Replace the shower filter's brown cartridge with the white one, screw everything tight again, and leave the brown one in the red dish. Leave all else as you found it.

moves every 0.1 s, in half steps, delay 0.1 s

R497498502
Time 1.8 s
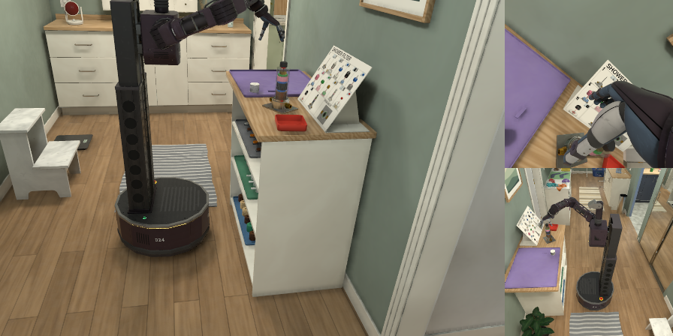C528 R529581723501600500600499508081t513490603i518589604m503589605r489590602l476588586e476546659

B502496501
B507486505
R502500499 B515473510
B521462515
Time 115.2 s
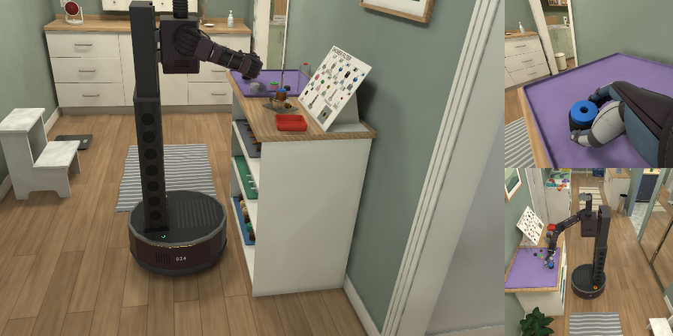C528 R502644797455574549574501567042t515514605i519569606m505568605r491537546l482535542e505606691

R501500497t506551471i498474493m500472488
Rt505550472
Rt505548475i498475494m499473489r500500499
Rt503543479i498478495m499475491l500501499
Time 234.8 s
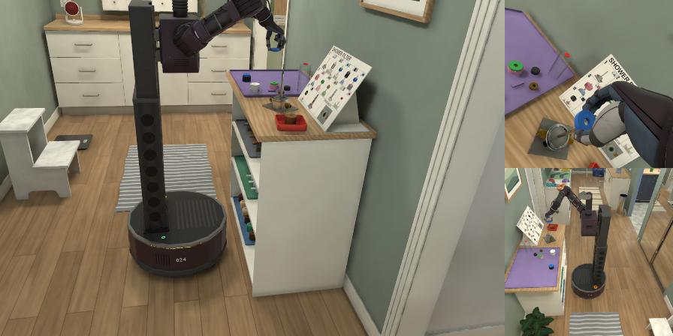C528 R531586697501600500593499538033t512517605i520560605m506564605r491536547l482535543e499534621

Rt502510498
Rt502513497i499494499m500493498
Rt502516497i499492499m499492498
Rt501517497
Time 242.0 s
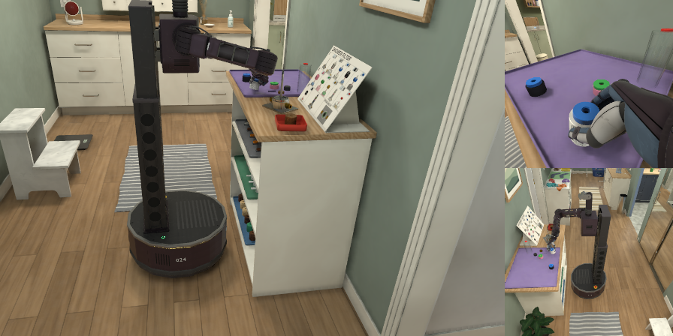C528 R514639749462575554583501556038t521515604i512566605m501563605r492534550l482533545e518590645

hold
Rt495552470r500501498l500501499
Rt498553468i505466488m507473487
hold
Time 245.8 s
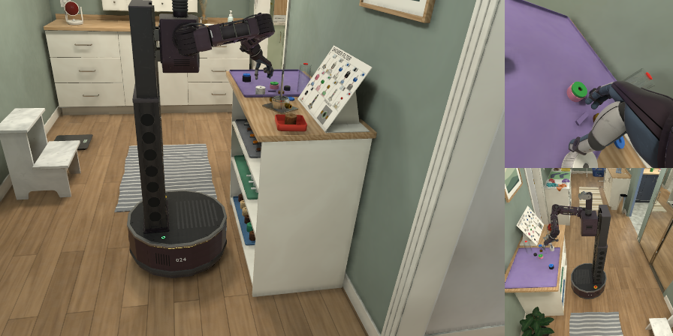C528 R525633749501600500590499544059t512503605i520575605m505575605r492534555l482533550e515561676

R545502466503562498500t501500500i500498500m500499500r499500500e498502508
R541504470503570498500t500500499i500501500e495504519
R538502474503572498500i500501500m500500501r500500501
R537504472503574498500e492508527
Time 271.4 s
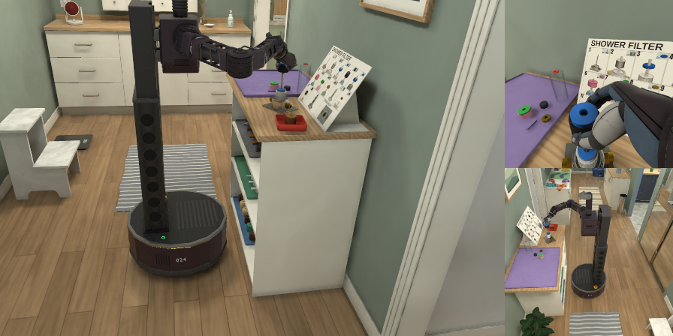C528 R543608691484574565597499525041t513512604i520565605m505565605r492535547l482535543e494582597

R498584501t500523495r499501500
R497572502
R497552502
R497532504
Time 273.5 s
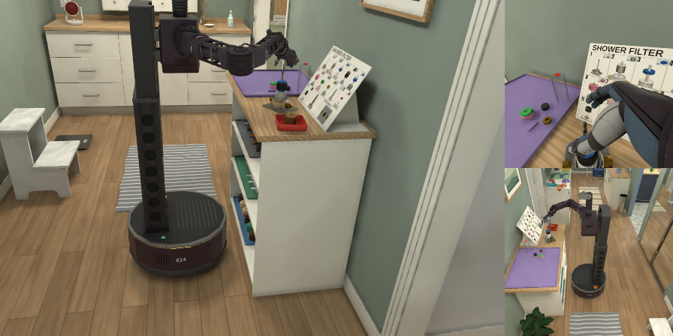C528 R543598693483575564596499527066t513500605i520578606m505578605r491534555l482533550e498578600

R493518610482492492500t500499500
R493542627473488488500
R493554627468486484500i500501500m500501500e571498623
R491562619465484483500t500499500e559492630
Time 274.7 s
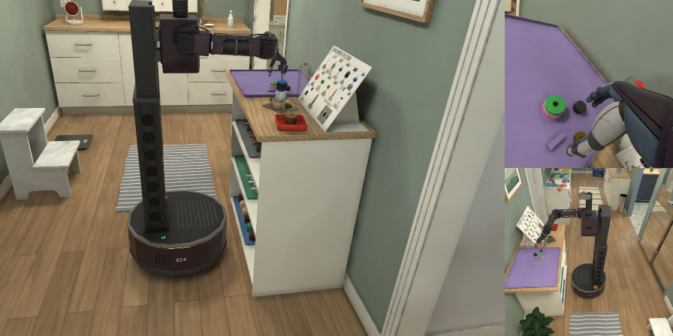C528 R540631757498600504584499554070t513498605i520581606m505580605r491534555l482533550e516581677

R493544557
R498526529
R499510510501500497500
hold
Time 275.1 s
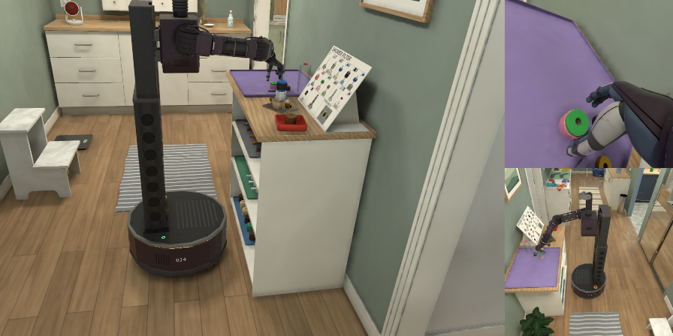C528 R539639767501600500583500555070t513498605i520581606m505580605r491534555l482533550e512586686

hold
R500524500t500504500i500496500m500496500
R503544501t500505501i500498500m500498500
R501546502t500504500i500497500m500496500
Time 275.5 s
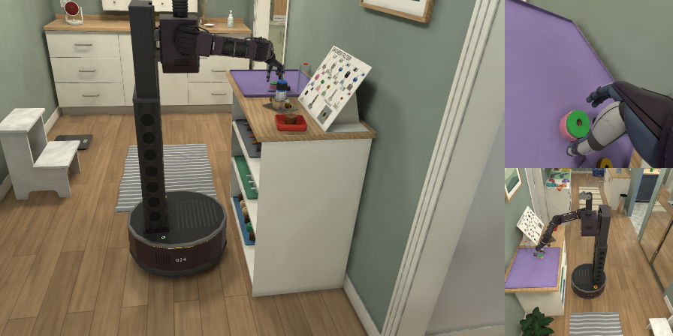C528 R539642768501600500583499555066t513500605i520579606m505579605r491534555l482533550e511589686

R499530503i499500500m500499500
Rt500508500i500496500m500495500r500500499l500500499
R497504499t500507500i500491500m500490500r501500500l501500500
Rt500510500i500489500m500488500
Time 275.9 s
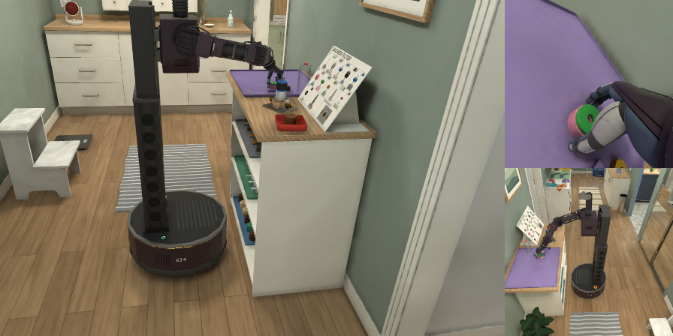C528 R539647768501600500583499555057t513506605i520576606m505575605r491534555l482533550e510592687

Rt500509500i500489500m500488500r500500501
Rt500508500i500496500m500495500
Rt500497500i500495500m500500499
R498498501t500506499i500497499m500496498r500500499
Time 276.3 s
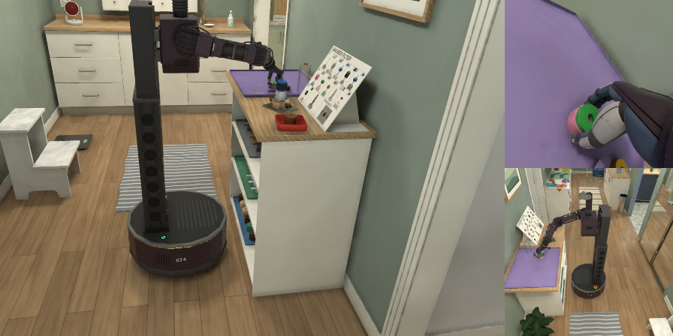C528 R539647768501600500583499555044t513510605i520566606m505567606r492534556l483533550e510592687

R500496500t501515497i499492498m500491497r500500497l500500498
R499484498t502525495i499491498m500488497
R498468492
R499450473500502500500t501524495i499488498m500487497r500500498l500500498
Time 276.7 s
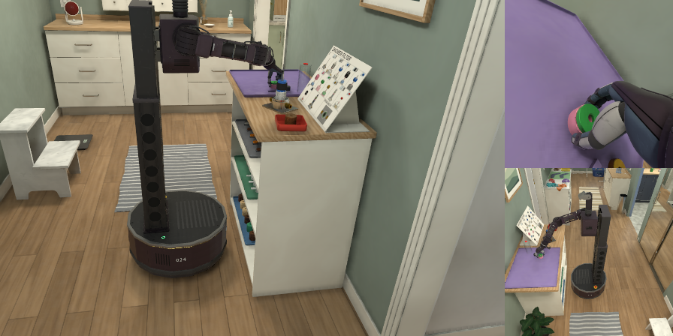C528 R539645767501600500583499555041t513512605i520565605m505566605r492533553l482533548e511590686

R502436451500504500500t501523495r500500498
R504422425500510500500r500500498l501500498
R504414404500516500500e534420412
R503408395500522500500r500500498l500500498
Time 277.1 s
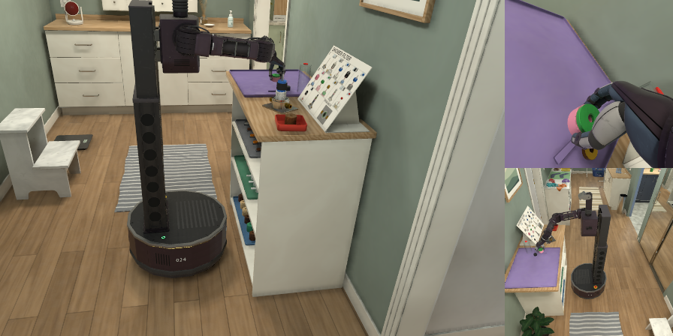C528 R541630754502600501587498550041t513512605i520565605m505565605r492533551l483533546e517581673

R500410393498526501500e508358420
R500412393498528501500e490340425
R499414388498530501500r500501498l500501498e472340426
R498418386497530504500e464380419
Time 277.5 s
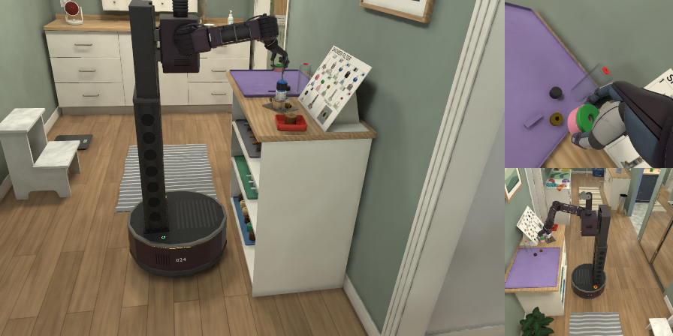C528 R541613732502600501594497533041t513512605i520564605m505565605r492533549l482533545e517553656

R501420383497530504500e455398415
R502422380498528501500e453420407
R504426381498526501500r499501499l500501499e444428408
R506440387498520501500e447452410
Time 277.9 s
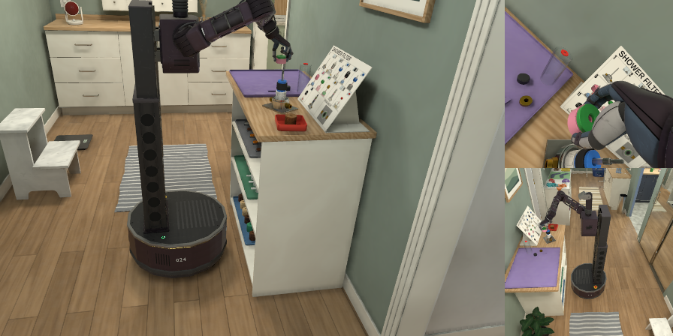C528 R542598708502600500599498515041t513512605i520564605m505565605r492534548l482534543e507536638

R505458399498514501500e457478414
R503488427498508501500e476500436
R502512458r500501499
R500516484
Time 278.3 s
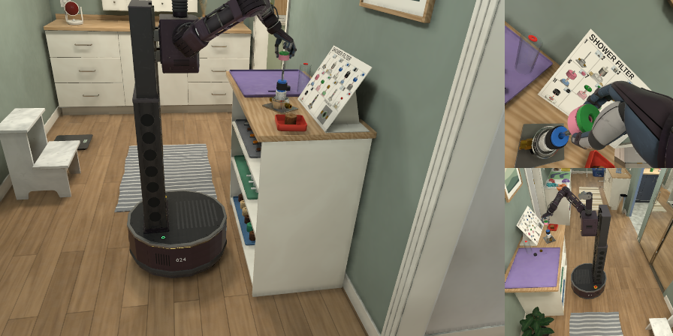C528 R542594692501600500600499508041t513512605i520564605m505565605r491535547l482535543e502534625

hold
hold
hold
hold
hold
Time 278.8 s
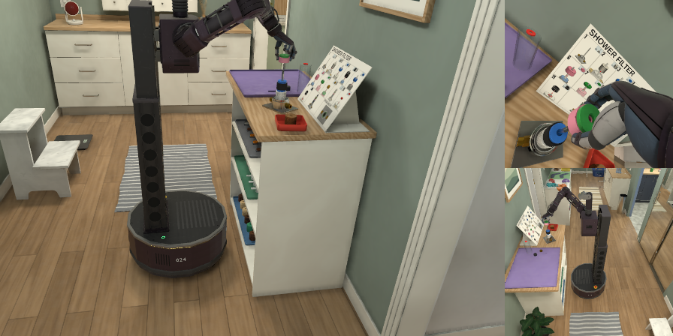C528 R543595691501600500600499508041t513512605i520564605m505565605r491536547l482535542e502535624

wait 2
R497504504496500497500
R497510504492500498500
R496518505
R497522504495500498500
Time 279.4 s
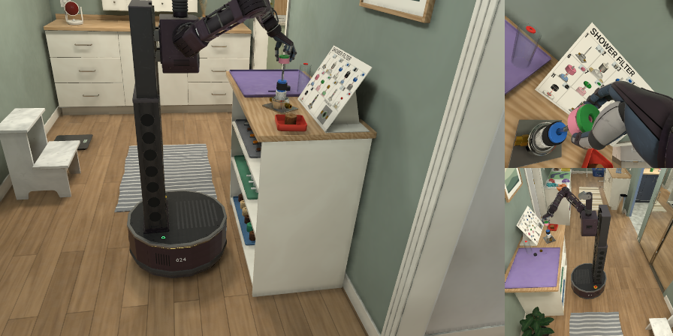C528 R543597691502600496600498508041t513512605i520564605m505565605r491536547l482535542e503535627

R497526502497500499500
R498528501
R499530503
R499534503
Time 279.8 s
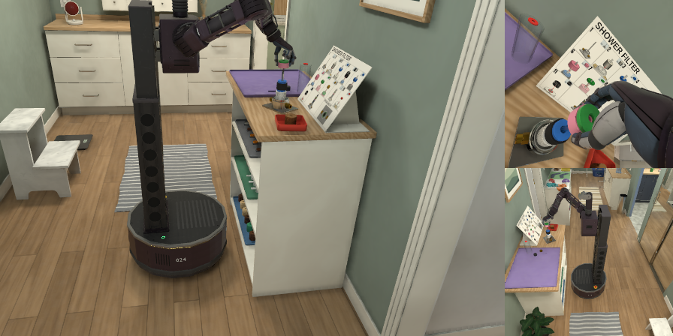C528 R543603691502600495600498508041t513512605i520564605m505565605r491536547l482535542e505537628

R499542503
R498550501e514520508
R498548501
R498536501
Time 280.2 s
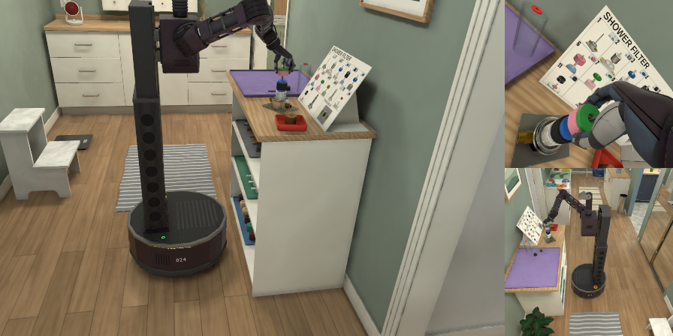C528 R543612691502600495600498508041t513511605i520564605m505565605r491536547l482535542e507541629

R498522501
R497514502
R497508504
hold
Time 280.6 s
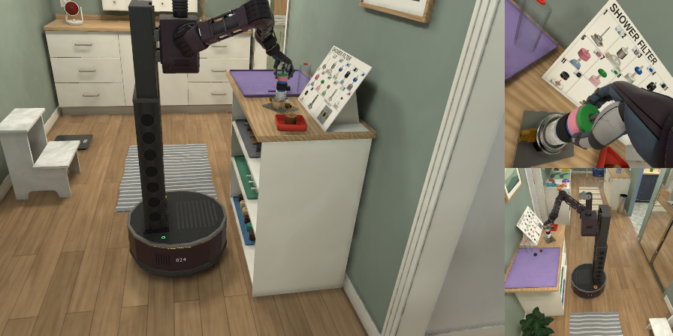C528 R543616691502600495600498508041t513511605i520564605m505565605r491536547l482535542e509543630

hold
hold
R498500501500498500500t501518497i498492499m500491498
R498500501500496500500t500506500i499497500m500497500
Rt500499500i500501500m500501500
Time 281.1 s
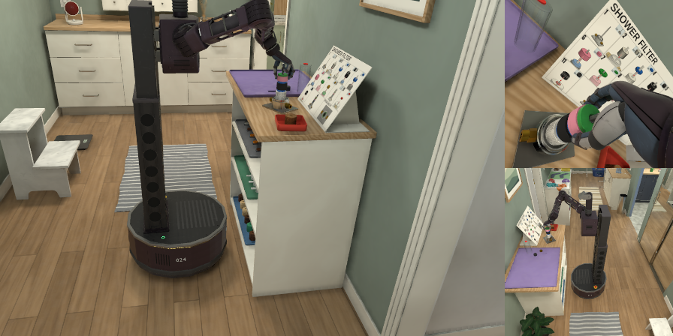C528 R543616691502600495600498509041t513511605i520564605m505565605r491536547l482535542e509544629

R498496501t500497500i500503500m500503500
R497486502t500495500i500505500m500505500
R497472504t500488500i500514500m500513500r500500501l500499503
R497442504t500491500i500511500m500510500r500499505
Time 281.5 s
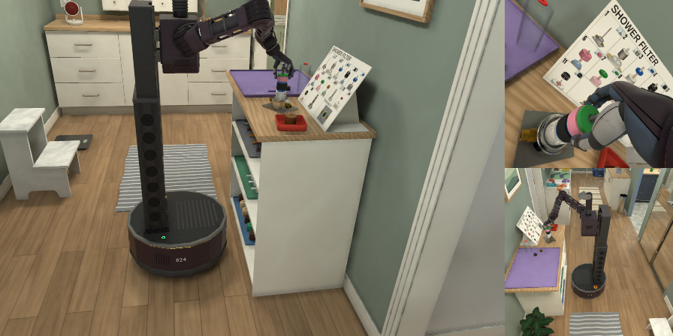C528 R543615691502600495599498510049t513507605i520569605m505569605r491536547l482535542e508542629

R497420502t500497500i500506500m500505500r500499504l501498505e472456491
R497418506t500500499i500501500m500501500r500499506l500499502
R498438517t500502500i500499500m500499500r500499505l501499505
R503482542500496500500t500505500i500496500m500497499l500500503
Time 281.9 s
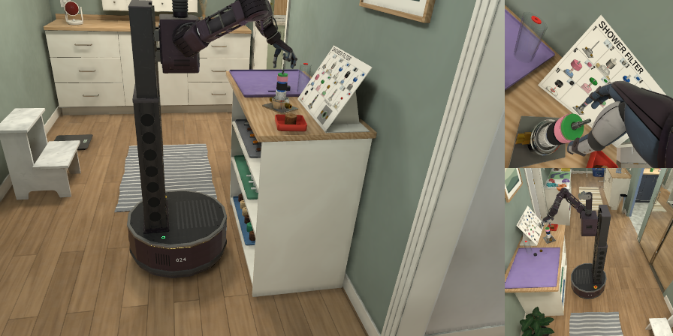C528 R542600692502600495599498510064t513501604i520578605m505577605r491534552l482533547e503535628

R506524568500494500500t500503500i500497500m500497500
R507560590500488500500t500508500i500497500m500497500
R504580601503482501500t500502500i500498500m500497500e542540587
R504590601504476500500t500507500i500496500m500496500e539550586
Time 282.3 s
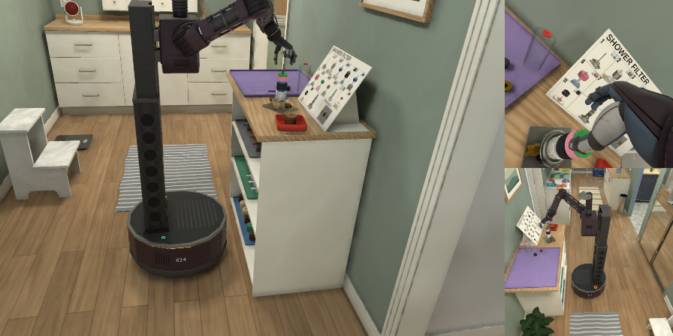C528 R544606706502600495599499516055t513506605i520574605m505574605r491534555l482533550e510539643

R504592597504476500500t500501500
R506592597505476502500t500507500i500497500m500497500
R507590599505476502500t500498500i500499500m500499500e529592568
R506590597503478501500e521598571
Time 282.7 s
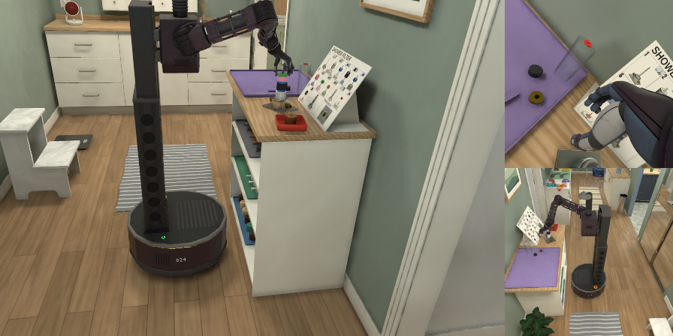C528 R545624726501600498595499532047t513511605i520570605m505570605r491534555l482533550e517553659

R503588592502482499500e510590575
R500574573503488498500e502574561
R499554551e500566537
R499528526e500542516
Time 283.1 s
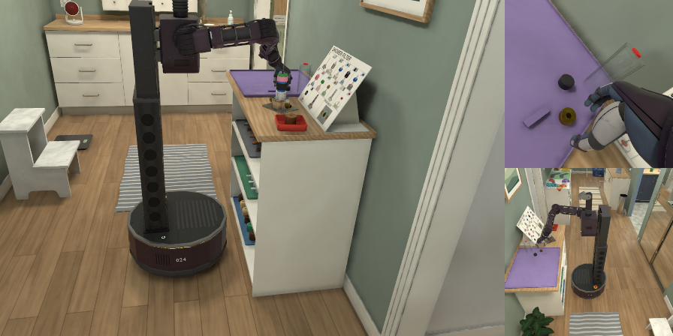C528 R546641743501600499591500542050t513508605i520570605m505570605r491534555l482533550e518569671

R500512509
hold
hold
hold
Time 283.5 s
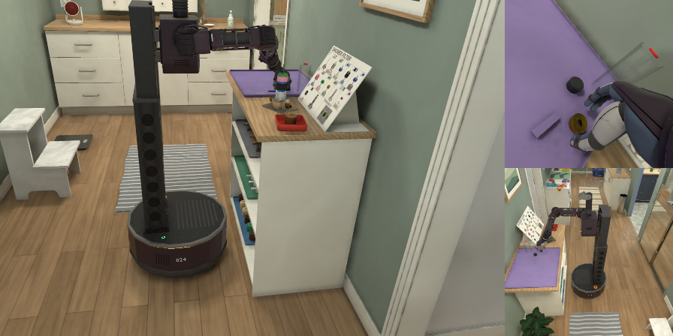C528 R546643745501600500591499542050t513508605i520570605m505570605r491534555l482533550e518572672

R500514500t500503500i500498500m500499500
R500528500t500513499i499494500m500494499r500500499l501500499
R500528500t500504500i500498500m500498500r500500501l501500500
R500520500t500513498i499493499m500493499r500500498l501500499
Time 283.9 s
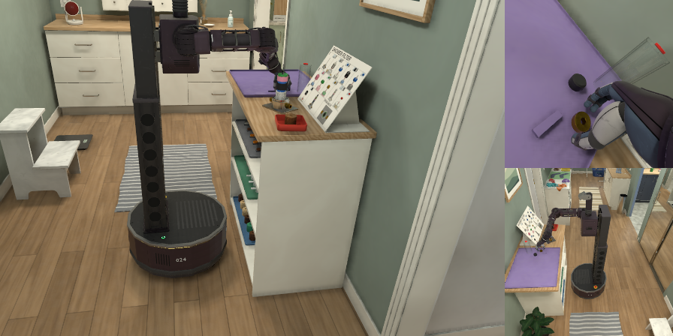C528 R547648745501600500591499542039t513515604i520567605m505567605r492534555l482533549e518575672

Rt500503500i500491500m500491501r500500501l500500501
R497502502i500490500m500489500
Rt500501501i501496501m500496501
Rt500499501i500496500
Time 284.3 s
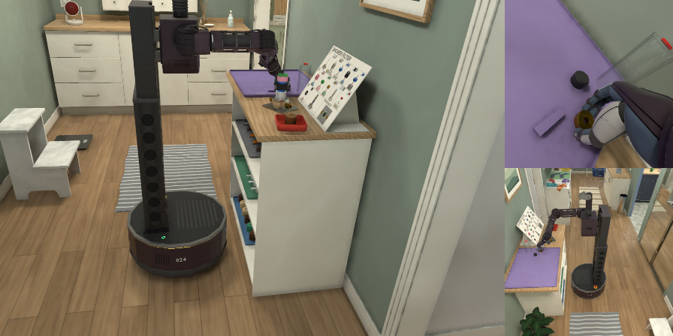C528 R547648745501600500591499542028t513518605i520558606m505559606r492534556l482533550e518576672

Rt501510498i499496499m500496499r500500499l500500499
Rt502521494i499490497m500490496r500500497l500500498
Rt502521493l501500498
Rt501520494i499490497m500489496l501500498
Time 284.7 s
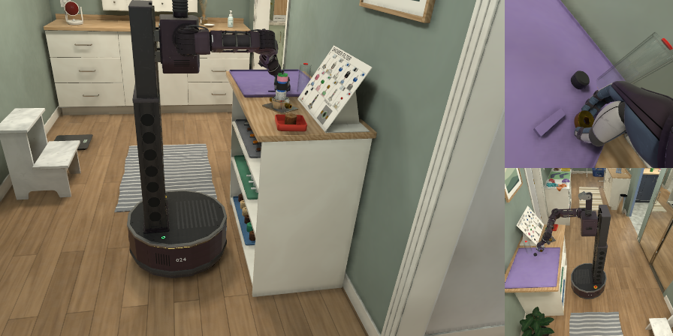C528 R547649745501600500591499542023t514521604i520556605m505558605r492534553l482533548e518576672

R498498501t501520494m500488496r500500498l501501498
R500494500i498490497r500500498
R500482500t501521493r500500498l500500498
R498464497
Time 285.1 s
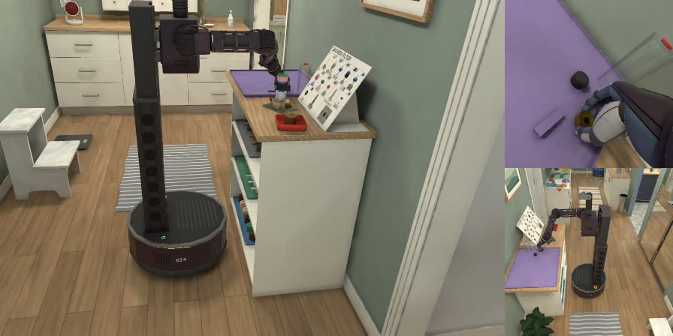C528 R547647745501600500591499542023t514521604i520556605m505557605r492534551l482534546e518575672

R496436481r500500498l500500498
R495412462e505436451
R495402441e502426435
R492400429498496501500t501522492i499489497m499487495r500501498l500501498e496422420
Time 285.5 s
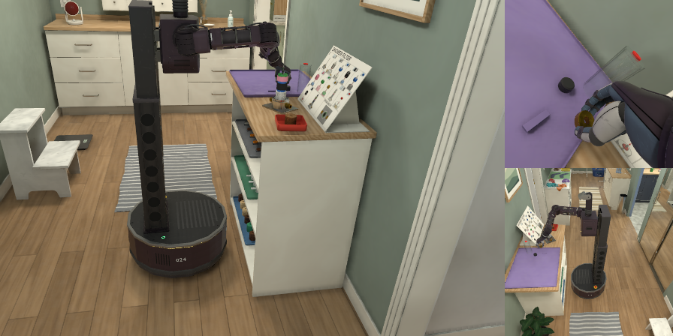C528 R547632738502600501591498542023t514521604i520556605m505557605r492534550l482534545e518564663

R490402421498486501500t500522493i499490497m499488495e489430403
R490404416498470501500t500521493e481438389
R490422425498446501500t500520494i499491498m500488496r500501499e478460386
R492440436499422503500t500518494i499492498m500489496e478484395
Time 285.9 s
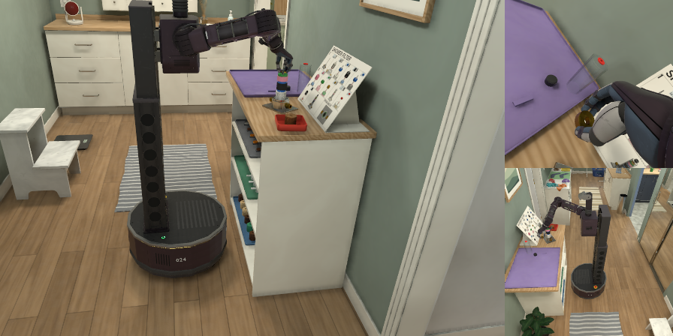C528 R545614722502600500581499559022t513521604i520555605m505557605r492535548l482535543e515552643

R492452445499410503500t500517495i499493498m500490496
R496454452500410500500t500515496i499494498m500491497r500501499
R497456454502408499500t500512497i499495499m500492497
R496456447500400500500i499496499
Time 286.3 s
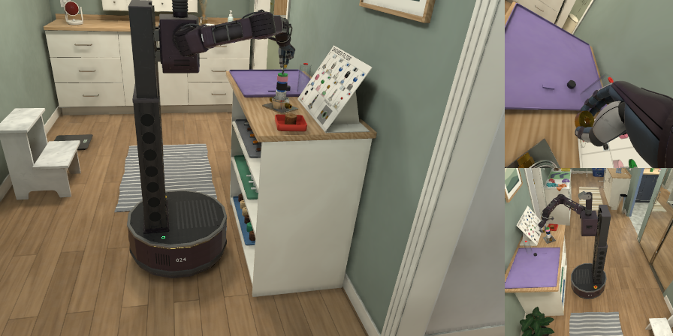C528 R544605712501600500532500595023t513521604i521555605m505558605r492536547l482535543e513556628

R494458439501392502500t501514496
R491458431501392502500t501516496i499494499m500491497e504522500
R491460427501396502500t501518495i498493498m500489496e500482512
R491474439501426502500t501521493i498491497m500488495e495466507
